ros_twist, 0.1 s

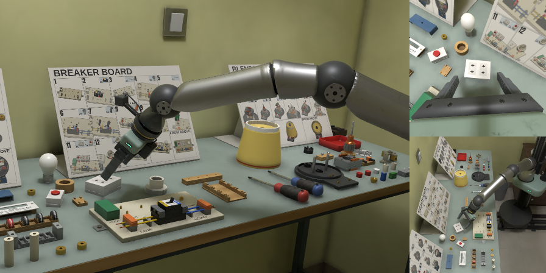R 867 -70 70, 53 -22 -82, -23 -97 10, 90. Camera 601 1122 500, 5 -96 -27, -99 -7 9

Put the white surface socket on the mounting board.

twist: {linear: {x: 0.027, y: -0.005, z: -0.064}, angular: {x: 0.33, y: -0.12, z: -0.47}}
gripper: {position: 0.090}
